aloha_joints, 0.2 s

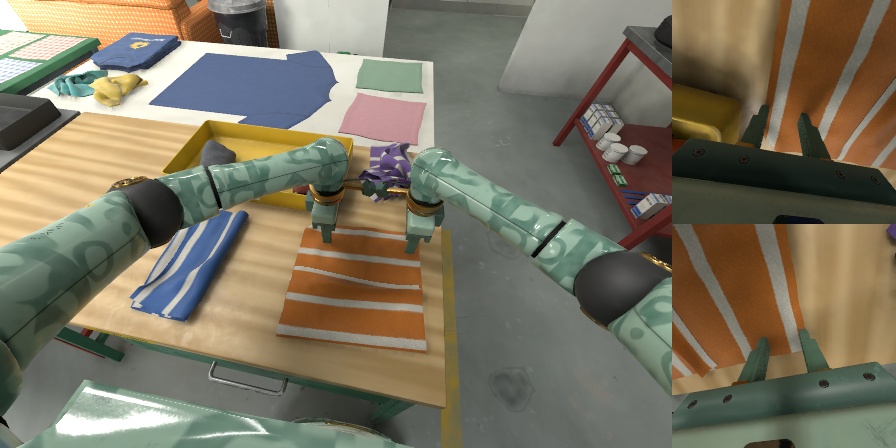R joints 63 14 -71 67 91 -106 -8, 528 -90 864, 0 -1 -100, 100 1 0, 40. L joints 67 17 -78 70 94 -101 -6, 524 100 864, 1 0 -100, -100 -2 -1, 40. Torso joints 377. Base. Head 10 52. Camera 126 13 1407, 61 11 -79, 17 -99 0
[1.162, 0.297, -1.354, 1.221, 1.639, -1.757, -0.107, 0.36, 1.107, 0.239, -1.239, 1.171, 1.581, -1.841, -0.141, 0.37, 0.377, 0.000, 0.000, 0.000, 0.173, 0.907]

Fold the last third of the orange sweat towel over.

[1.160, 0.294, -1.353, 1.211, 1.637, -1.753, -0.115, 0.36, 1.103, 0.236, -1.240, 1.163, 1.573, -1.832, -0.148, 0.37, 0.377, 0.000, 0.000, 0.000, 0.173, 0.907]
